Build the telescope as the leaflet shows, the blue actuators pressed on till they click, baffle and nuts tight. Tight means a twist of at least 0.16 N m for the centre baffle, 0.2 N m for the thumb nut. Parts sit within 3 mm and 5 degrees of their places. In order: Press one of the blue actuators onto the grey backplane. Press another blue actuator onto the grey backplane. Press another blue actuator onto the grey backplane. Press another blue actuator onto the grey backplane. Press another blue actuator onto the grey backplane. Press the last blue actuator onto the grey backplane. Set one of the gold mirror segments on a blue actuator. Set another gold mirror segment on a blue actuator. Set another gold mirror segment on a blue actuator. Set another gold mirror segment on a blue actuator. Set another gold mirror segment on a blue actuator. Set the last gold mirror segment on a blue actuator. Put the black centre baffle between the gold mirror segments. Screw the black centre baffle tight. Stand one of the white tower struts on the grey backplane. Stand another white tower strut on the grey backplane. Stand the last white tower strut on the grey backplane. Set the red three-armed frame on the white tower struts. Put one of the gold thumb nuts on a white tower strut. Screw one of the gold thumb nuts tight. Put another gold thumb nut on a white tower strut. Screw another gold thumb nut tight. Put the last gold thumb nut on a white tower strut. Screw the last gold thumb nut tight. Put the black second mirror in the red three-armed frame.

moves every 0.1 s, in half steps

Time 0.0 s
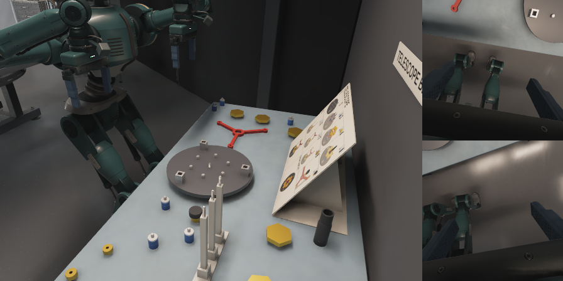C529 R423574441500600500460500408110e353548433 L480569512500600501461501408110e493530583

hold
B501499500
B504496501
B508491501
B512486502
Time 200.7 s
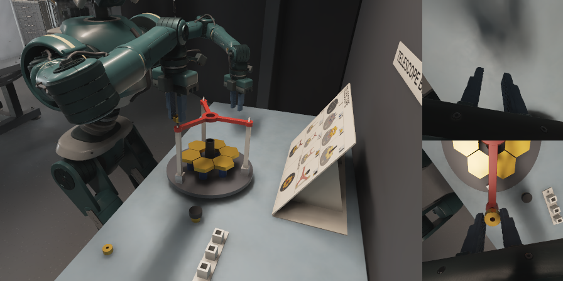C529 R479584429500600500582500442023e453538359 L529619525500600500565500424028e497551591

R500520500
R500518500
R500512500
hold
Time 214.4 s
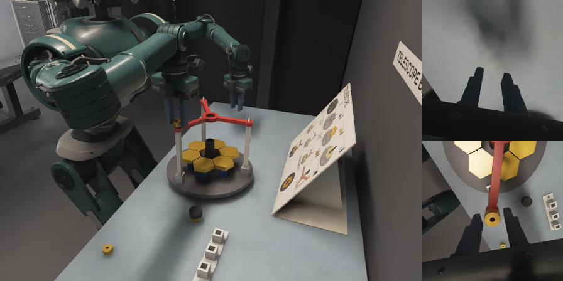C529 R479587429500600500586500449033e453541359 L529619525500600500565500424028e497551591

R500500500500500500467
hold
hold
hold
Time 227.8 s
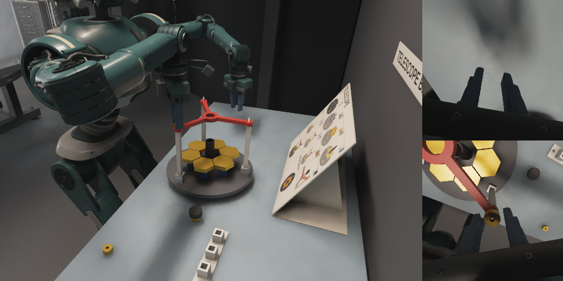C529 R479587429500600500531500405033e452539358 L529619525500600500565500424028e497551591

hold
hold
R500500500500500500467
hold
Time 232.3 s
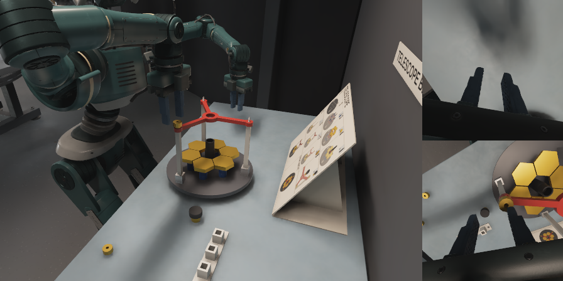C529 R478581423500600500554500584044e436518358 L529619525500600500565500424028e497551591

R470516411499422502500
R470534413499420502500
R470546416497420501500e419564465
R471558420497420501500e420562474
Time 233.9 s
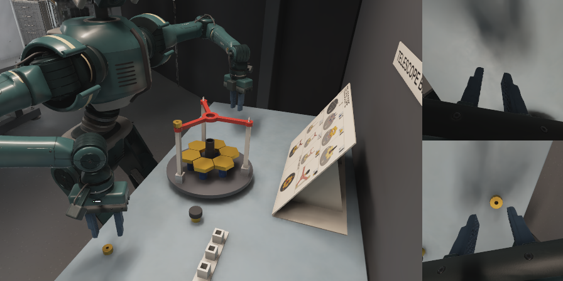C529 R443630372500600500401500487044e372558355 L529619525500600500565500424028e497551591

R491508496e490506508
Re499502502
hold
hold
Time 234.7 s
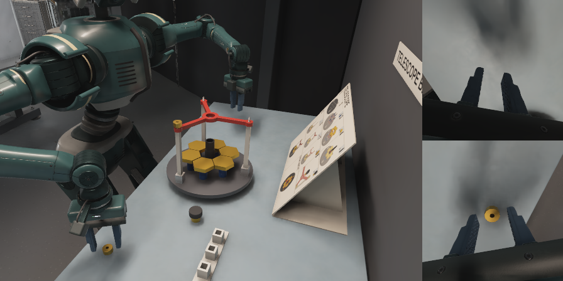C529 R442639371499600500402499482044e373557354 L529619525500600500565500424028e497551591

R500526500
hold
hold
R500498500500500500460
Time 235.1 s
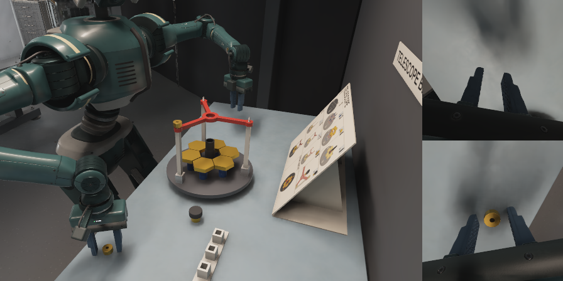C529 R442641371499600500402499482043e376556353 L529619525500600500565500424028e497551591

R500500500500500500460
R500500500500500500461
hold
hold
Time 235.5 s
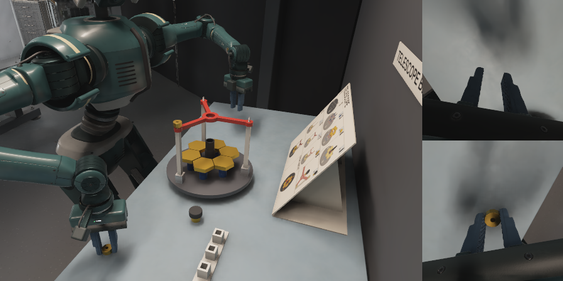C529 R442641371499600500402499482023e376556353 L529619525500600500565500424028e497551591

hold
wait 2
R508476506500494500500
R518450513500488500500
R539438531500478500500
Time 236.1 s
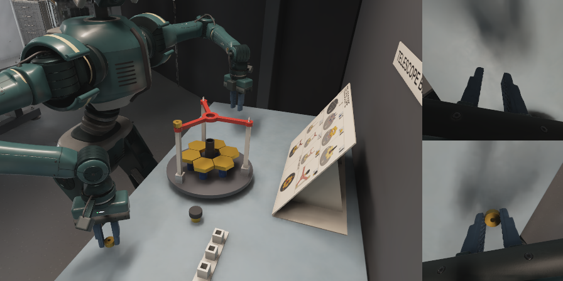C529 R445634373500600500403500476023e376556353 L529619525500600500565500424028e497551591

R556440546500468500500
R570442554500462500500
R572444555500462500500
R573444558500464500500
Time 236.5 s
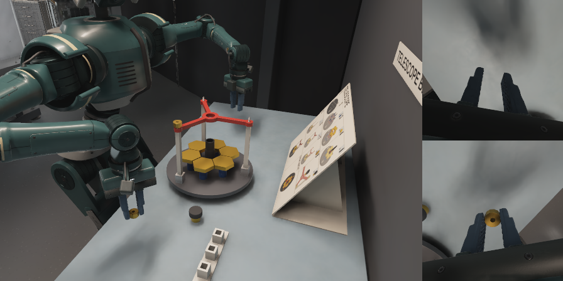C529 R459622384500600499413499451023e393553347 L529619525500600500565500424028e497551591

R574446558500464500500
R573446558500464500500
R570448559500464500500e608462504
R570446559500462500500e608458514
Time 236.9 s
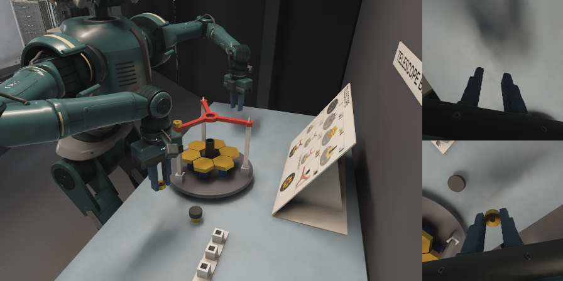C529 R474611397499600499429499429023e417547345 L529619525500600500565500424028e497551591

R570446559500462500500e600456522
R570446559501464498500
R570446559501464498500
R570448559500462500500
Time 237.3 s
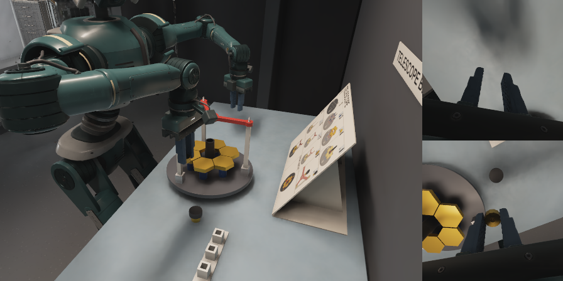C529 R488600409500600500451500413023e437539351 L529619525500600500565500424028e497551591

R573448558500462500500
R573448558500464500500
R574448558500464500500
R576450559500462500500
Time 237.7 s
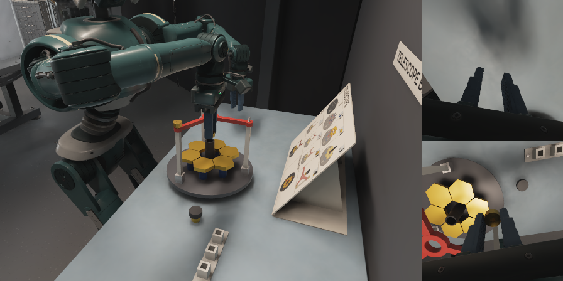C529 R501590420500600500473500404023e454533361 L529619525500600500565500424028e497551591

R579454558500462500500e567476566
R580460557500464500500e562478571
R582466556498464499500
R584480552498464499500
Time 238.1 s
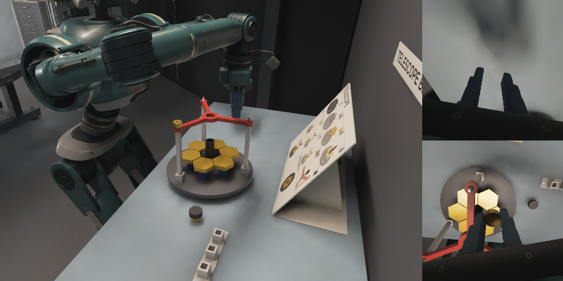C529 R518582433499600500500500400023e468529376 L529619525500600500565500424028e497551591

R577496544500468500500
R555508528501478498500
R534512513501488498500
R514508504499494497500
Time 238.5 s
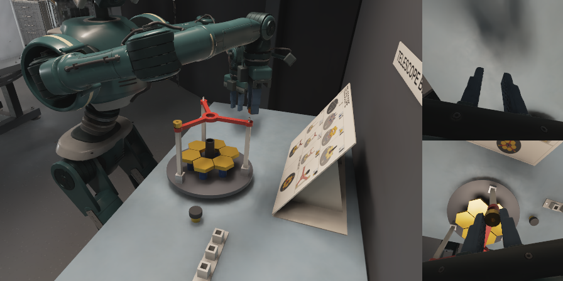C529 R531582440500600500518500402023e476531387 L529619525500600500565500424028e497551591

R504504500
hold
hold
R496502498500492500500
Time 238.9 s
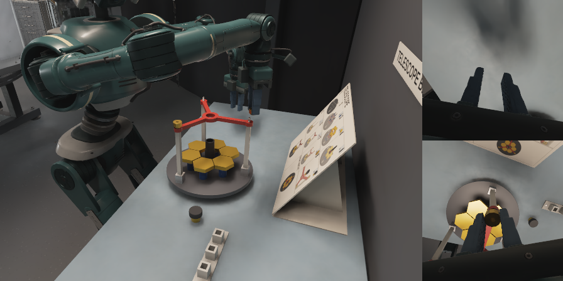C529 R531583440500600500518499402023e476531387 L529619525500600500565500424028e497551591

R494502499500482500500
R492502498501474503500
R492504498501470503500
R492504498499472502500
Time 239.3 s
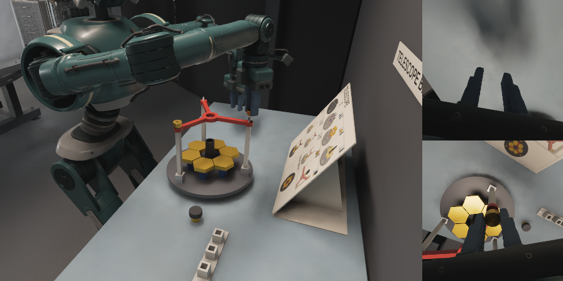C529 R529583439500600500537500407023e476532386 L529619525500600500565500424028e497551591

R494502499500478500500
R496500498500488500500
R498502499500496500500
R500508500
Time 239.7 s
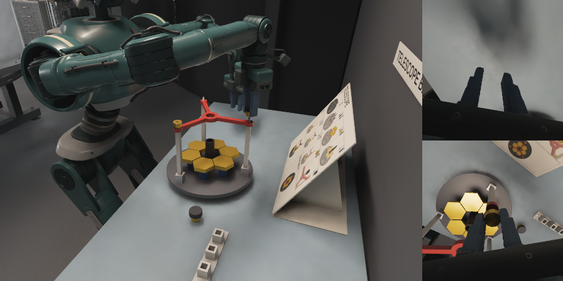C529 R529584439500600500544500410023e475533385 L529619525500600500565500424028e497551591

R500516500
R500520500
R500520500
R500512500
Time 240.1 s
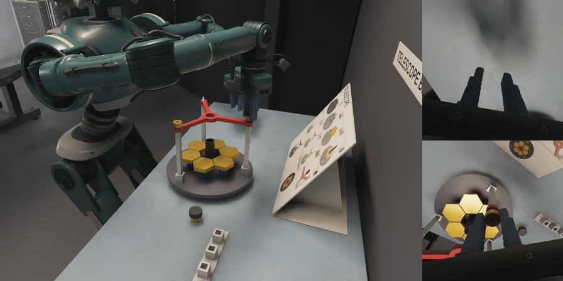C529 R529587439500600500544500410023e476535385 L529619525500600500565500424028e497551591

hold
hold
R501508498500544500500
R501508498501588498500e497488501
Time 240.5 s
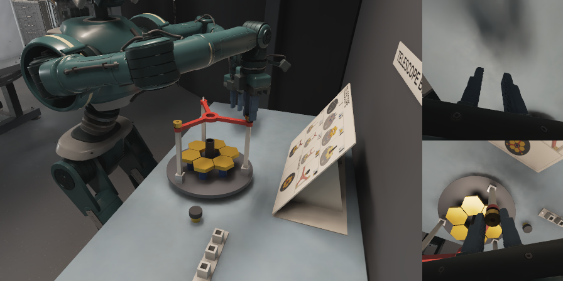C529 R529587439500600500526500403023e476534385 L529619525500600500565500424028e497551591

R501508498501610498500
R500508500501612498500
R500508500501612498500
R500508500501612498500
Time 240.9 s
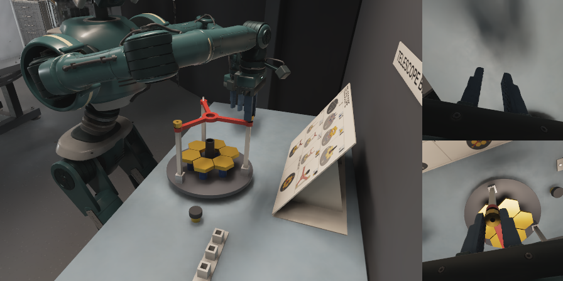C529 R529587439500600500449500414023e475532385 L529619525500600500565500424028e497551591

R501506498501614498500e497484505
R503506499501612498500
R502506501501610498500
R500506500502612496500
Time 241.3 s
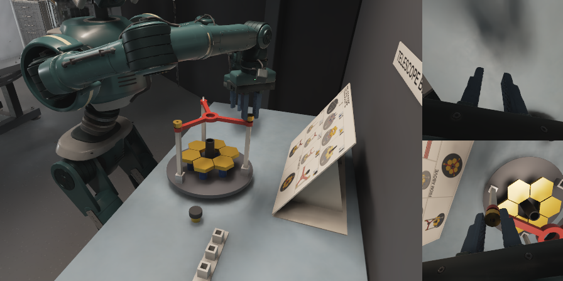C529 R529587439499600500403499477023e475528387 L529619525500600500565500424028e497551591

R500506500502612496500e497482505
R500506500502612496500
R502504501502612496500
R503504499502612496500
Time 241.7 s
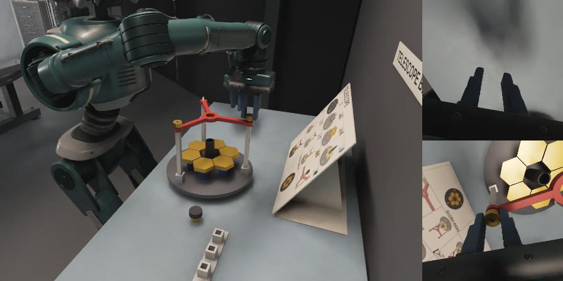C529 R528587439500600500416500554023e474525387 L529619525500600500565500424028e497551591

R503504499501614498500e496480509
R503504499501612498500
R501504498500612496500
R501504498500612496500
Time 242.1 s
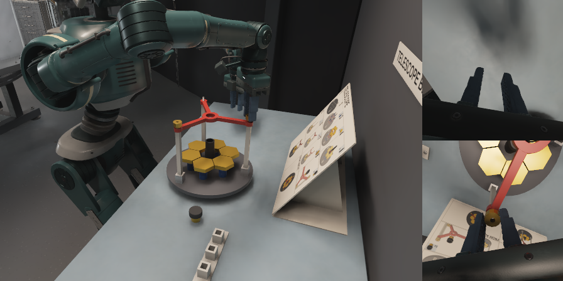C529 R529587439500600500471499596023e473521389 L529619525500600500565500424028e497551591

R501502498499612497500e493474515
R500502500501612498500
R500502500501612498500
R500502500501610498500
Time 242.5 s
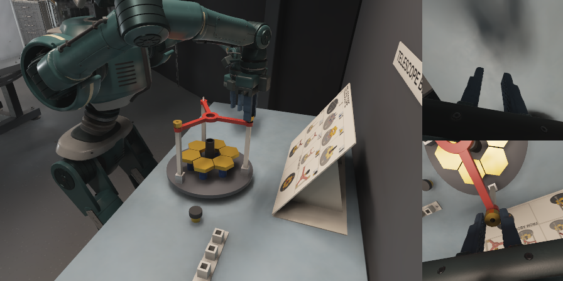C529 R528587439500600500557500582022e471516392 L529619525500600500565500424028e497551591

R503502499501610498500e494474523
R502502501501612498500
R500500500501612498500
R500500500502610496500
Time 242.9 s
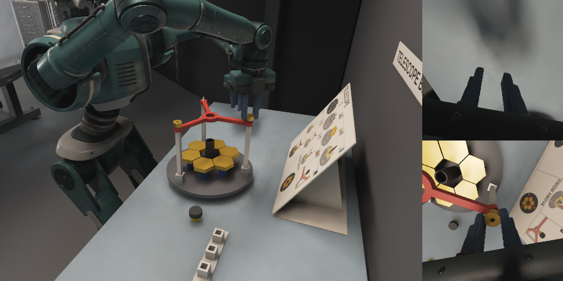C529 R528587439499600500599501515022e470511396 L529619525500600500565500424028e497551591

R500500500502610496500
R502500501502602496511
R503500499501566498500
hold
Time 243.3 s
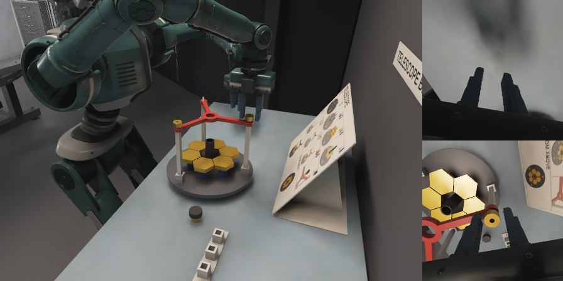C529 R529588439500600500591500459033e469507400 L529619525500600500565500424028e497551591

R500498500500504500500
R500498500500492500500
R500500500500454500500
R500502500499412502500
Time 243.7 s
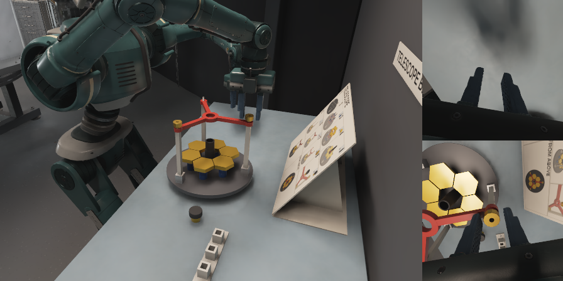C529 R529587439500600500598500478033e469508399 L529619525500600500565500424028e497551591

R500502500499392502500
R500500500499388502500
R500500500499386502500e507520481
R500500500497386501500
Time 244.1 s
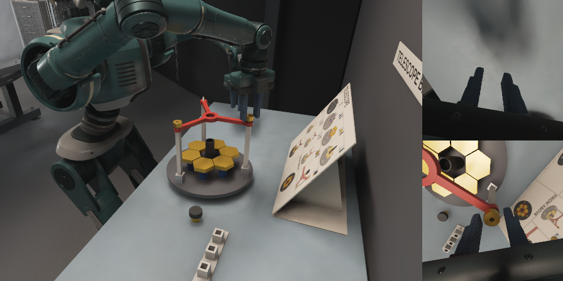C529 R529587439500600500583500556033e470513394 L529619525500600500565500424028e497551591

R500500500497386501500
R500502500499388502500
R500502500499386502500
R500500500499386502500
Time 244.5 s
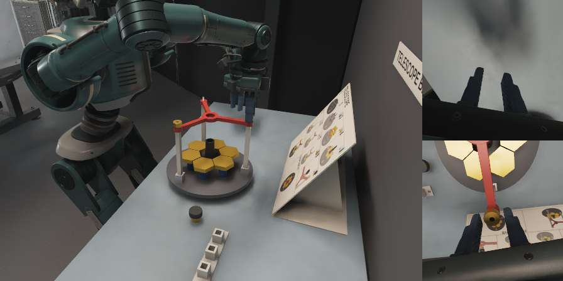C529 R529587439500600500515500599033e472518391 L529619525500600500565500424028e497551591

R500500500498386504500
R502500501498388504500
R499502502499386502500e505516494
R500500500499386502500
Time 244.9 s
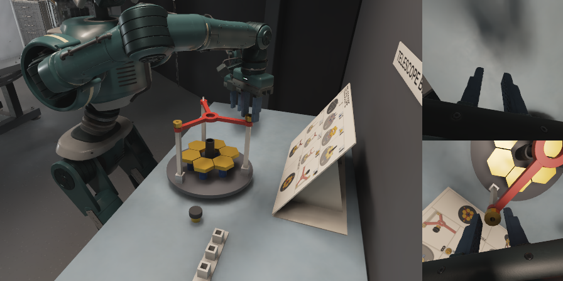C529 R529587439500600500438500578033e473522388 L529619525500600500565500424028e497551591

R500500500499388502500
R500500500499386502500
R500500500499386502500
R500500500498388504500
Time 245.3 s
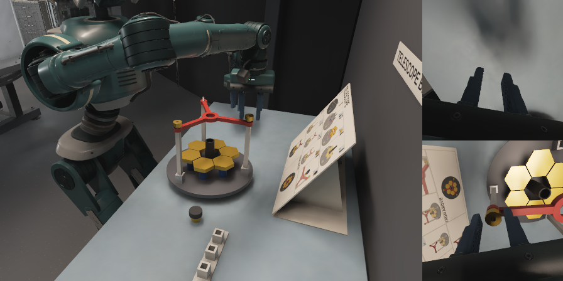C529 R529587439500600500400500508033e474527387 L529619525500600500565500424028e497551591

R500500500498386504500
R500502500499388502500e503512497
R500500500499386502500
R499500502499386502500
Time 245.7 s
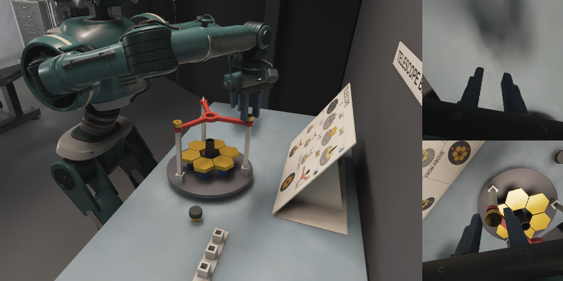C529 R529587439500600500426500433033e475530386 L529619525500600500565500424028e497551591

R500500500498386504500
R500500500498384504500
R500500500499386502500
R500500500499386502500
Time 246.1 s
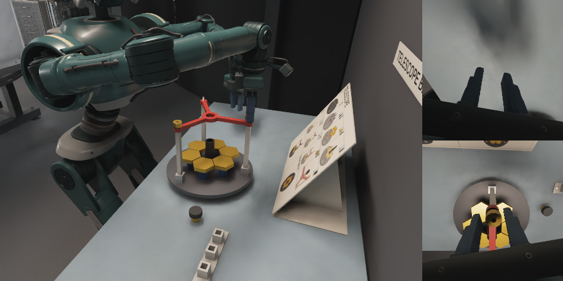C529 R529587439500600500500500400033e476533385 L529619525500600500565500424028e497551591

R500500500499388502500e504506502
R500500500499394502500
R500500500499432502500
R500500500499474502500
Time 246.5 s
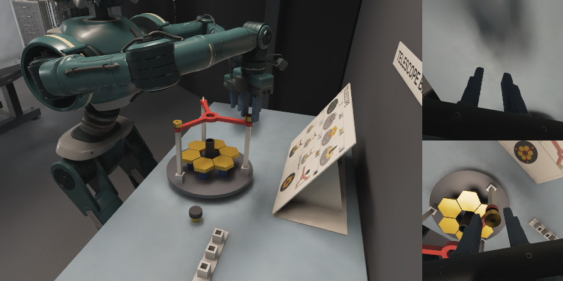C529 R529587439500600500557500418033e476535385 L529619525500600500565500424028e497551591

hold
R500500500500500500467
hold
hold
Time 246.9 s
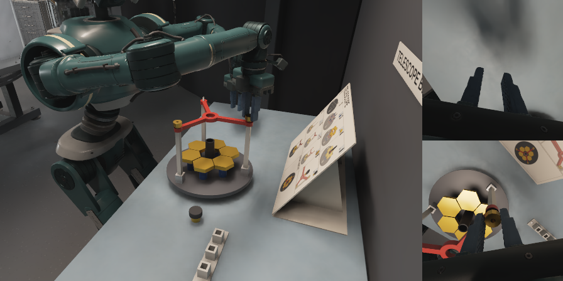C529 R529587439499600500558500418023e476535385 L529619525500600500565500424028e497551591

hold
hold
hold
R500500500501546498500
R500500500501592498500
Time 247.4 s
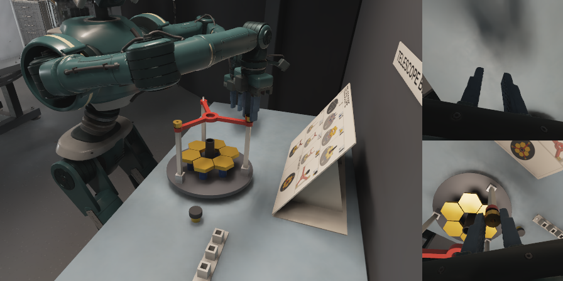C529 R529587439500600500539500408023e476535385 L529619525500600500565500424028e497551591

R500500500501612498500
R500500500501614498500e497482503
R500500500500614496500
R500500500500612496500
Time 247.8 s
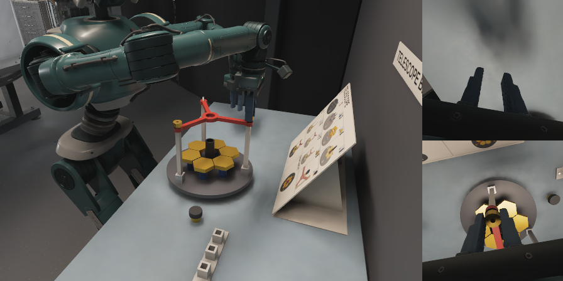C529 R529587439500600500469500405023e475532385 L529619525500600500565500424028e497551591

R500500500502614496500
R502500501502614496500
R502500501502616496500e496482505
R501500503502614496500
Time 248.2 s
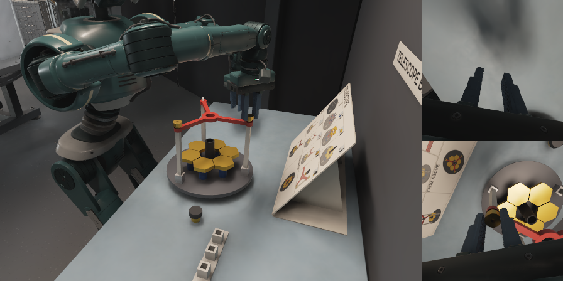C529 R529587439499600499405499469022e475529386 L529619525500600500565500424028e497551591

R500500500502612496500
R502500501502612496500
R502500501502614496500e493478506
R502500501500614496500
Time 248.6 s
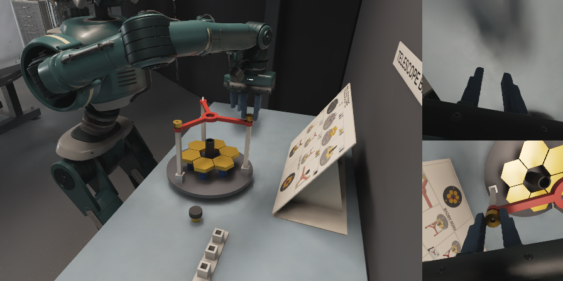C529 R529587439499600500412499548022e474526388 L529619525500600500565500424028e497551591

R501500498500614496500
R501500498500614496500
R501500498500614496500
R501500498500614496500e494474513
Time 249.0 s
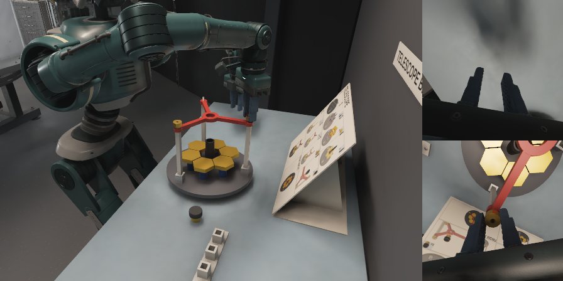C529 R529587439500600500476499597022e473522389 L529619525500600500565500424028e497551591

R503498499499614497500
R502498501499612497500
R500498500501614498500
R501498498502614496500e492472516
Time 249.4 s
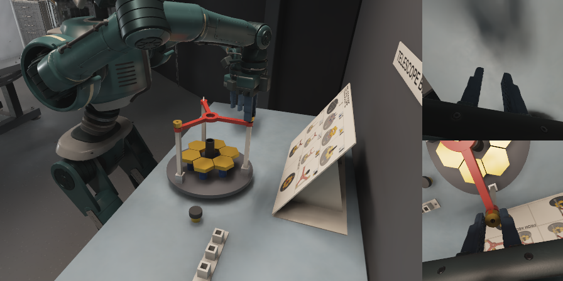C529 R529587439499600500555500584022e472517391 L529619525500600500565500424028e497551591

R500498500502614496500
R502498501501612498500
R502498501501614498500
R502498501502616496500
